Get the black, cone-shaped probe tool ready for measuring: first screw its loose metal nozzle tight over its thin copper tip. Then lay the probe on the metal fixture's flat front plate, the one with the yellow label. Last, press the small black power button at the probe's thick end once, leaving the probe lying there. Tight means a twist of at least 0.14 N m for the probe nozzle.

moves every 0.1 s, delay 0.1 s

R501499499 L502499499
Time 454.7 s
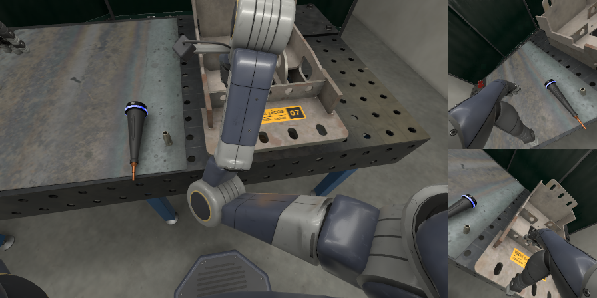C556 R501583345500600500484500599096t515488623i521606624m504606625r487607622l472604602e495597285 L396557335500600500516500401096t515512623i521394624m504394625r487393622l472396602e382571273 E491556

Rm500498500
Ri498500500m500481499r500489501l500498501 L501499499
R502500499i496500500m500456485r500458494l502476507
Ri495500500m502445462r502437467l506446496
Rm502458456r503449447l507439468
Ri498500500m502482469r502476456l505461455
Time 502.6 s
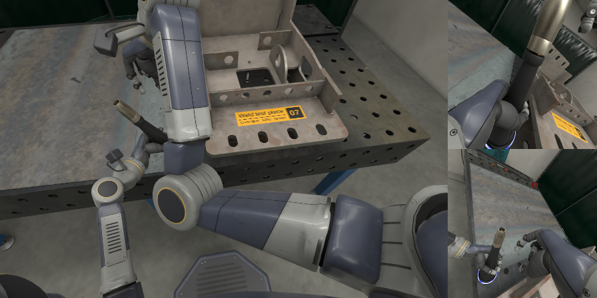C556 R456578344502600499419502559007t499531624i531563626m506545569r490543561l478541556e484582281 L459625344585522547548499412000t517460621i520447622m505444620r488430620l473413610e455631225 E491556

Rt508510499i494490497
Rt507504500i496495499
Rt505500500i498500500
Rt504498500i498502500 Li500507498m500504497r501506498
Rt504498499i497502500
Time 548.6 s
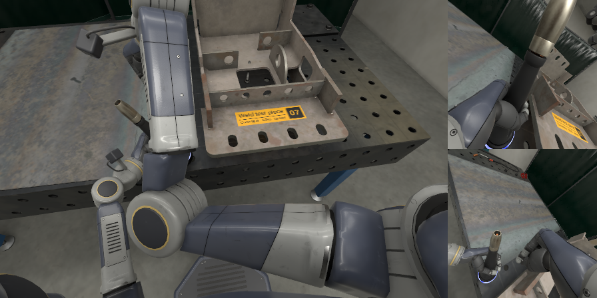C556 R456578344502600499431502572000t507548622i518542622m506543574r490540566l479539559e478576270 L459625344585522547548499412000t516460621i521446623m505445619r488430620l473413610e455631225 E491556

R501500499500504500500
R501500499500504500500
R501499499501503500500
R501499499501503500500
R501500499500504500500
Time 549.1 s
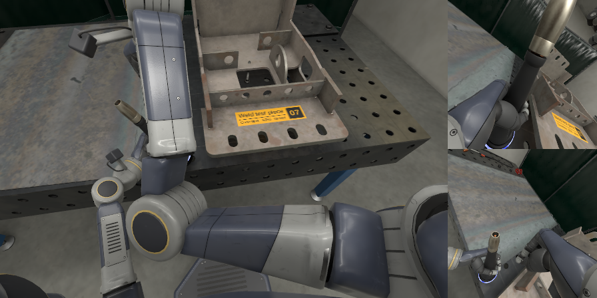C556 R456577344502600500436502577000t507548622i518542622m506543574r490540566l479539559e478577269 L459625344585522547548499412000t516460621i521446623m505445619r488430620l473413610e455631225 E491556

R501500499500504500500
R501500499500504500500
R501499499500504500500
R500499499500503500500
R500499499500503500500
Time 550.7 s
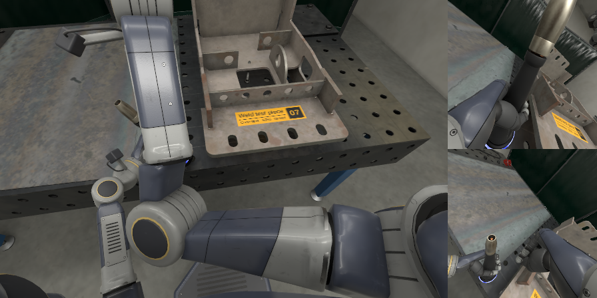C556 R456578344502600499448502585000t507545623i518544623m506543574r490540566l479539559e478578268 L459625344585522547548499412000t516460621i521446623m505445619r488430620l473413610e455631225 E491556

Rt504482500i499519499
hold
hold
Rt500499500
hold
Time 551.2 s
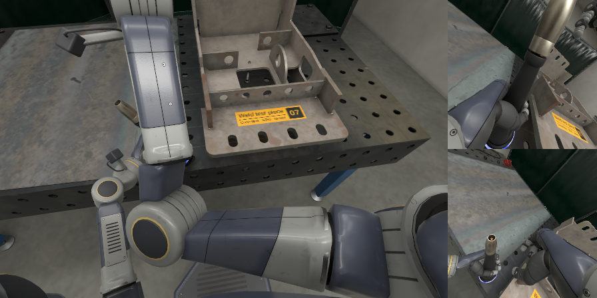C556 R456578344502600499448502585026t515518625i515575625m506544574r490540566l479539559e478578268 L459625344585522547548499412000t516460621i521446623m505445619r488430620l473413610e455631225 E491556

hold
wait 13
R501499499500493500500
R501499499500486500500
R501500500500484500500
R501500500500484500500
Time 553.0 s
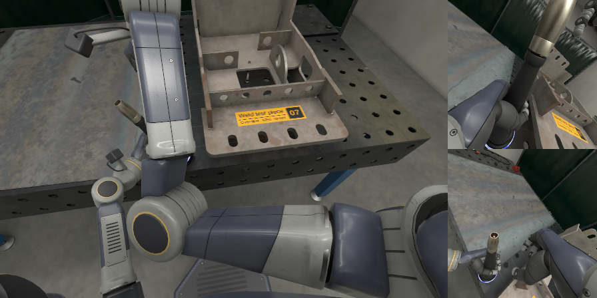C556 R456578344503600499436502577026t515518625i515575625m506544574r490540566l479539559e478577269 L459625344585522547548499412000t516460621i521446623m505445619r488430620l473413610e455631225 E491556

R501499499500484500500
R501499499500484501500
R501500499499484501500
R501500499499484500500e501492509
R501499499500485500500
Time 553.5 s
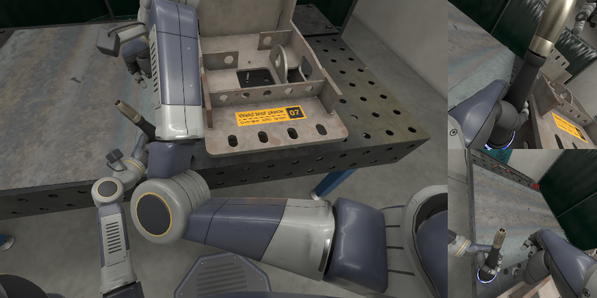C556 R456578344503600500416502554026t515518625i515575625m506544574r490540566l479539559e479575274 L459625344585522547548499412000t516460621i521446623m505445619r488430620l473413610e455631225 E491556

R500499499500485500500
R500500499499484500500
R501500500499485501500
R501500499500491501500
R501500499500497500500
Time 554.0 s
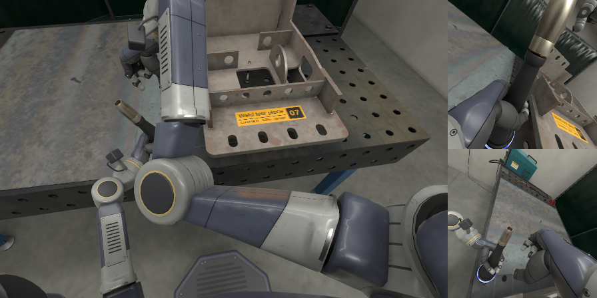C556 R456578344502600500404502528026t515518625i515575625m506544574r490540566l479539559e480572280 L459625344585522547548499412000t516460621i521446623m505445619r488430620l473413610e455631225 E491556

hold
hold
R500496499500500499500t500499500i500501501
R499493499500499499500
R498491498501498498500i500501500
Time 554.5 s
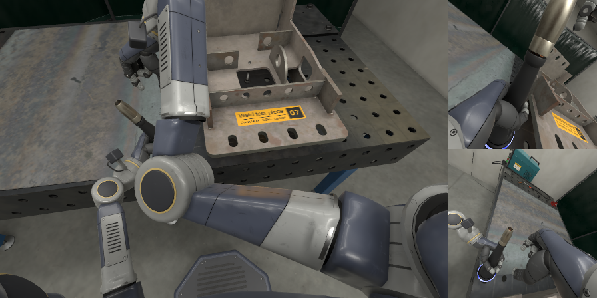C556 R456577344504600500404504527027t515518625i515576626m506544574r490540566l479539559e480571280 L459625344585522547548499412000t516460621i521446623m505445619r488430620l473413610e455631225 E491556

R497489497501498497500
R495488496501497497500
R492488494501496496500
R488490493501496496500
R485492492501496496500
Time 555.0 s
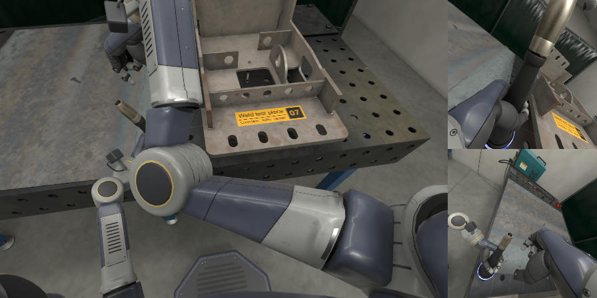C556 R452571342510599502403509521027t515518625i515577625m506543574r490540566l479539559e480566282 L459625344585522547548499412000t516460621i521446623m505445619r488430620l473413610e455631225 E491556

R483494491502496495500e497490496
R481495490502496495500e497491494
R480498488501495495500e498493496
R481502489501495495500e498494497
R484505491502496496500
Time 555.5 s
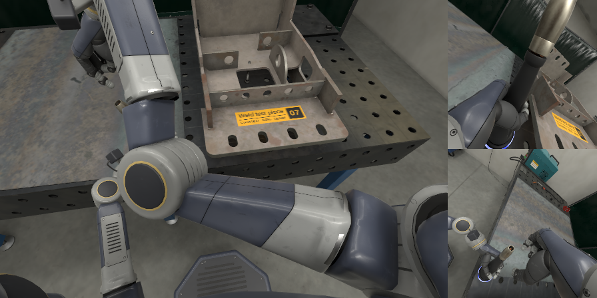C556 R442569337519598505403519513027t515518625i515577625m506543574r490540566l479539559e479562280 L459625344585522547548499412000t516460621i521446623m505445619r488430620l473413610e455631225 E491556

R487507492502496496500
R491508493501496496500
R495509495501496496500
R498510497501497497500
R499509498501497497500
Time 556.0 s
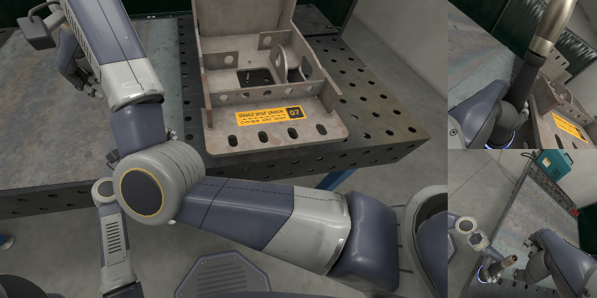C556 R437574334527596510404527506027t515518625i515577625m506543574r490540566l479539559e478562278 L459624344585522547548499412000t516460621i521446623m505445619r488430620l473413610e455631225 E491556

R500507499
R502505499500499499500
R502502499500499499500
hold
hold
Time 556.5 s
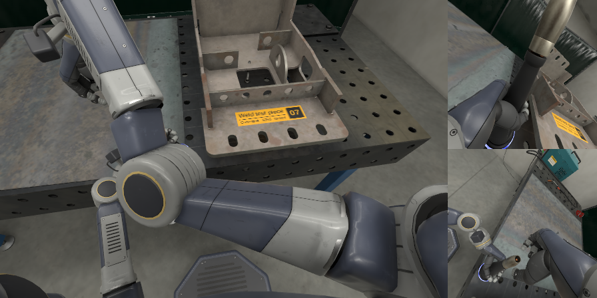C556 R437576334530595511404529504027t515518625i515577625m506543574r490540566l479539559e478563278 L459624344585522547548499412000t516460621i521446623m505445619r488430620l473413610e455631225 E491556

R502502500t500504500i499495500
R502505500
R504508500t500501500i500498500
R505510500t501506499i501495499
R505511500t500501500i500499500
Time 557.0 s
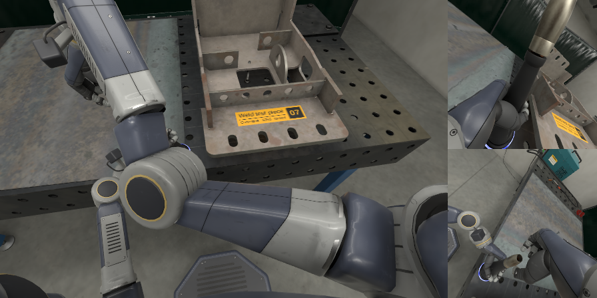C556 R438579334529595511404529504023t515521625i515573625m506543574r490540566l479539559e478565278 L459624344585522547548499412000t516460621i521446623m505445619r488430620l473413610e455631225 E491556

R504510500t500506499i500494499r500500499
R503508500t501511498i501489498m500500497r500500497l500500498
R503507500t500499500i500501500m500500501r500500501l500500501
Ri499504501r500500501
Rt499493501i499506501
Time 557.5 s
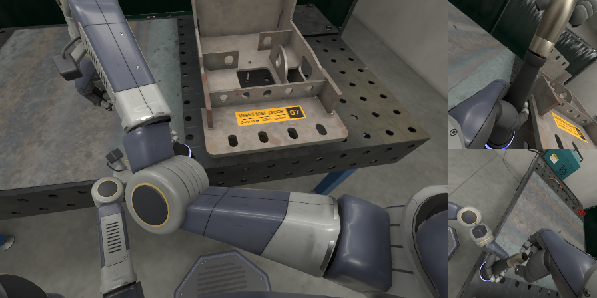C556 R439584335529595511404529504014t516527624i516568625m506543573r490540565l479539559e479570277 L459624344585522547548499412000t516460621i521446623m505445619r488430620l473413610e455631225 E491556

hold
Rt500499500
Rt500505500i500496500
Rt500506500
Ri500496500
Rt500504500i500495500
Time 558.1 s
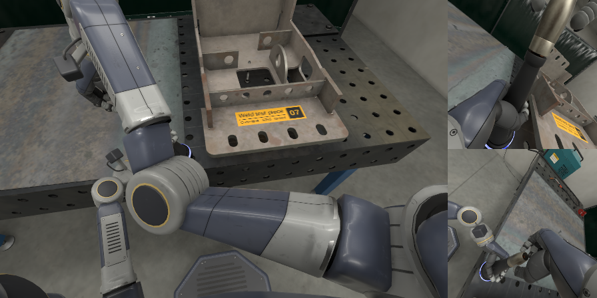C556 R439584335530595511404529504016t515526624i515569625m506543574r490540566l478539560e479570277 L459624344585522547548499412000t516460621i521446623m505445619r488430620l473413610e455631225 E491556

Rt500504500
Rt500504500i500495500
Rt500503499i500497499m500500499l500500499
Rt501507498i501492498m500500497r500500497l501500497
Rt501508497
Rt500509498i501491498m500500497r500500497
